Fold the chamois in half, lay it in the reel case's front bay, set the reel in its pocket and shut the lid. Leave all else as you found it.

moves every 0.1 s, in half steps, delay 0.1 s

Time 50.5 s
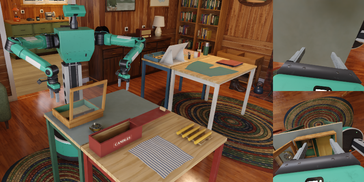C523 R360688631500600500431500573080e281603667 L477700724496600497432499573094e511617806

hold
L499500497
hold
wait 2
B502501496
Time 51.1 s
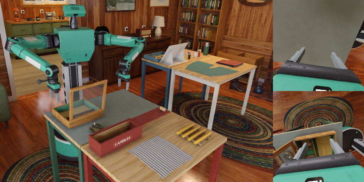C523 R360688631500600500431500573080e281602667 L478699724496600497432499573094e511617806

B508505484
B516511467
L501506494500500500500 B523516452
B529520441
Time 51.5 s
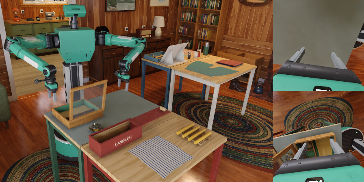C523 R353688629500600500437500577080e275603670 L476699714496600497437500577094e517617788

B533522434
B534522433
B531520437
B526517446
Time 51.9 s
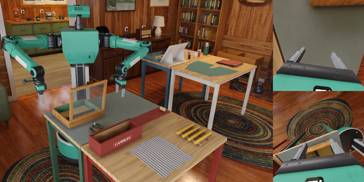C523 R333688623500600500452500588080e264603679 L471700683495600498453500588094e524617749

B520514458
B512509474
hold
hold
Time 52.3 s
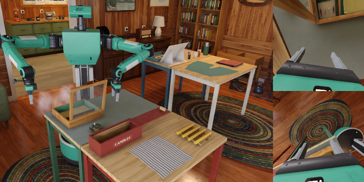C523 R321688623500600500462500593080e260602684 L464699668495600498462500593094e525617732

hold
L499504494
hold
hold
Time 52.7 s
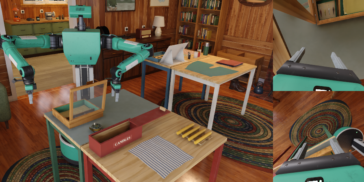C523 R321688623500600500462500593080e260603684 L464700668495600498462500593094e525617732

hold
L494508475496502511500
L493512448492504521500
L505514422489506527500
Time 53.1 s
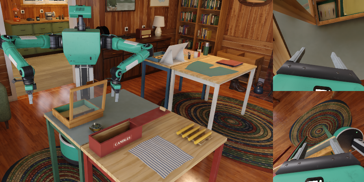C523 R321688623500600500462500593080e260603684 L464700664489599496463500593094e525619732

L517514403489506529500
L518516394489504527500e485532483
L509518390490504525500e473532469
L491522389492504523500e457534452
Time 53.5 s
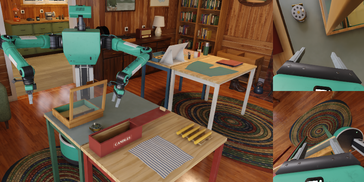C523 R321688623500600500462500593080e260602684 L467703644470595490467499594094e520627726

L472528394493502519500
L452528400493502517500
L436530410493502515500
L424532420494502513500
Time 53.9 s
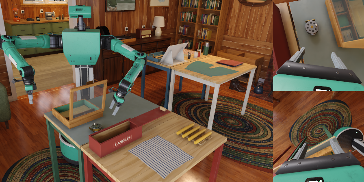C523 R321688623500600500462500593080e260603684 L460708623456589486469499595094e505636712

L419532429496502511500e419534450
L429526443496502510500e430524460
L445520456497500506500e448516475
L470514477497500504500
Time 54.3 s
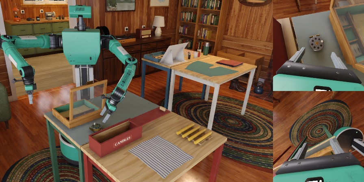C523 R321688622500600500462500593080e260602684 L445713609448584485471499596094e488642703

L490506490
L499502496
hold
hold
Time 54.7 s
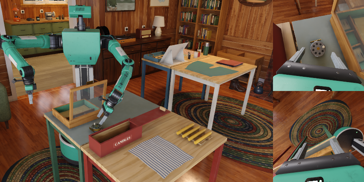C523 R321688623500600500462500593080e260602684 L443714607447583484471500596094e486643702

hold
hold
hold
L495514495
L489524494
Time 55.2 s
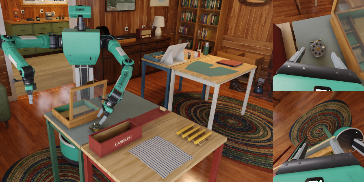C523 R321688623500600500462500593080e260602684 L443714607447584484471500596094e486644702

L485534493
L483538491
L481542491
L481540491
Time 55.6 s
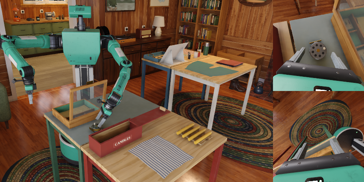C523 R321688623500600500462500593080e260602684 L439721606447583484471500596094e479648700

L485534491500500498500
L489528494
L493516495
hold
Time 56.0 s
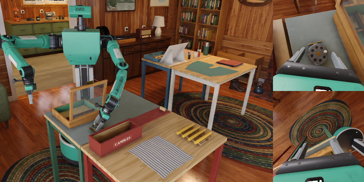C523 R321688623500600500462500593080e260602684 L437727605448584484471500596094e474651699

hold
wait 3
L499506496
L499506494
hold
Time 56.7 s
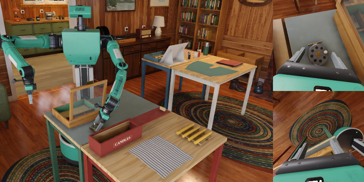C523 R321688623500600500462500593080e260602684 L437727605448584484471500596094e473651699

hold
hold
L499504496500502500460
L499504496500502500460
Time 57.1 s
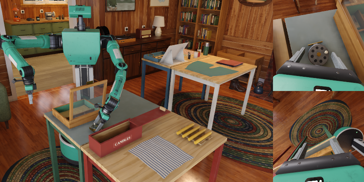C523 R321688623500600500462500593080e260602684 L437727605448584484472500596085e473651699

L498504498500500500460
L500504498500500500490
L501504496502500500490
L499504496502500500490
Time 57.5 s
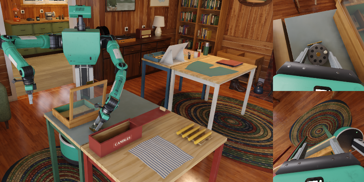C523 R321688623500600500462500593080e260602684 L437727605448584485472500596070e473651699

hold
hold
L499504496500500500500
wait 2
L504488499
L512470500
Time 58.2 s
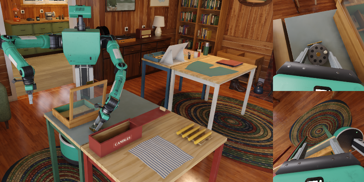C523 R321688623500600500462500593080e260602684 L437727605448584485472500596070e474650699

L522454504e562466515
L530448513500498500500e579462522
L553446531500488500500e614460548
L572452553500478500500e636460572
